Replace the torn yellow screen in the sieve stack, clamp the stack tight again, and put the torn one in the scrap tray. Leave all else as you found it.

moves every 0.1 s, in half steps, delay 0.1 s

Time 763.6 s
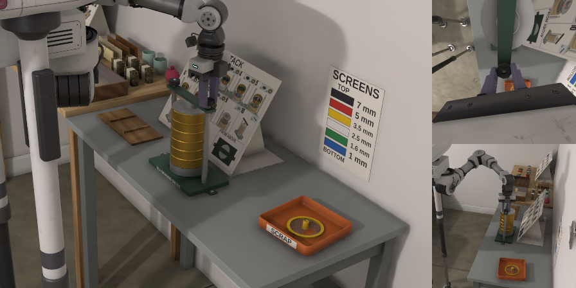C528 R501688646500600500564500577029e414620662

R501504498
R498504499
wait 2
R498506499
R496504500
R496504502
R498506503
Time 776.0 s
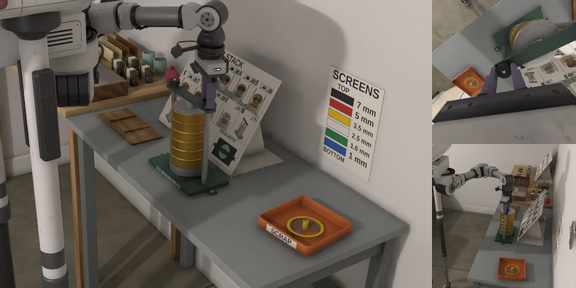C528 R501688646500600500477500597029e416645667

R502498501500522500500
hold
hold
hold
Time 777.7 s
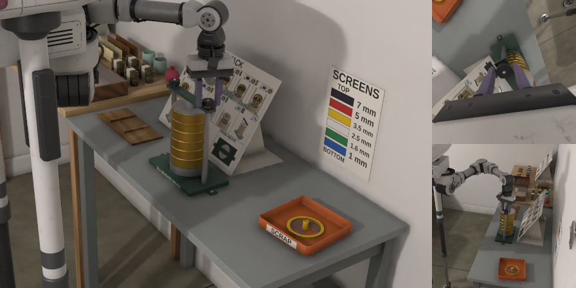C528 R501689646500600500408500461039e415636666

R500500500500388500500
R500500500500390500500
R500500500500390500500
R500500500501388498500
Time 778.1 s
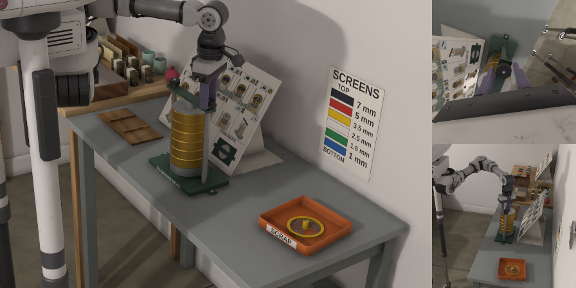C528 R501689646499600500468500405039e415631665

R500498500501388498500
R500500500500388500500
R500500500500388500500
R500500500500388500500e500474493
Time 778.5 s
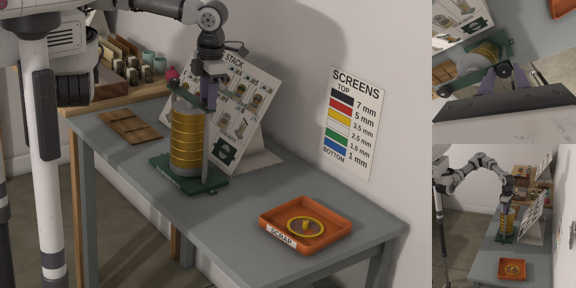C528 R501689646500600500550500413039e414625664

R499500502500388500500
R500500500500388500500e500500500
R500500500500390500500e499506502
R500500500500390500500e499494497
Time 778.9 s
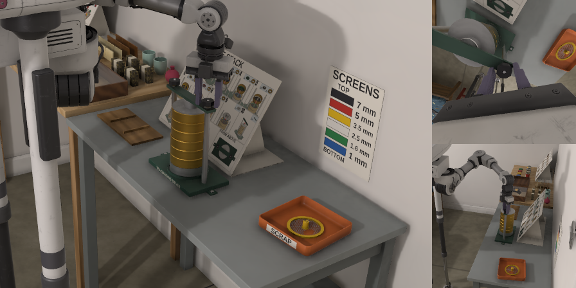C528 R501689646500600500598500480039e414621663

R500498500500388500500e500502500
R500500500500388500500
R500500500500396500480e502482494
R500500500500436500500
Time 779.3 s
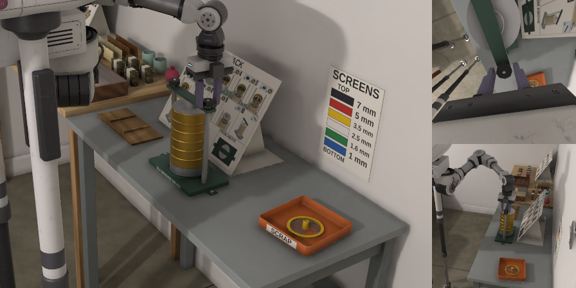C528 R501689646500600500580500559039e414620662

R500500500500478500500
R500500500500498500500
R500500500500510500500
R500500500500550500500
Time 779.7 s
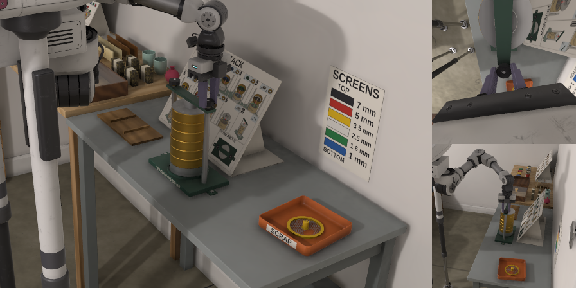C528 R501689646500600500569500573029e414618662

R500500500500590500500
R500500500500608500500
R500500500500612500500
R500500500500612500500e501536510
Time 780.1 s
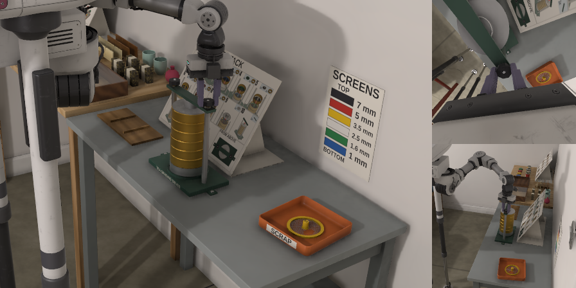C528 R501689646500600500599500515029e414623663

R500500500500610500500
R500500500500610500500
R500500500500612500500
R500500500500612500500
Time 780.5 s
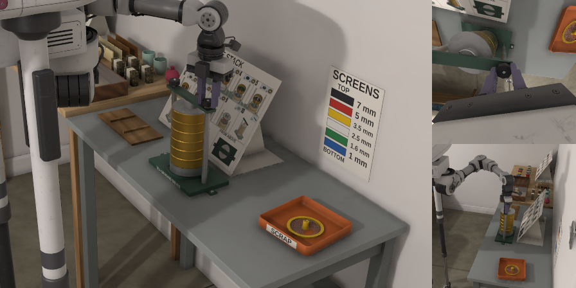C528 R501689646500600500577500436029e414629665

R500500500500612500500
R500500500500612500500e501528506
R500500500500612500500
R500500500500612500500
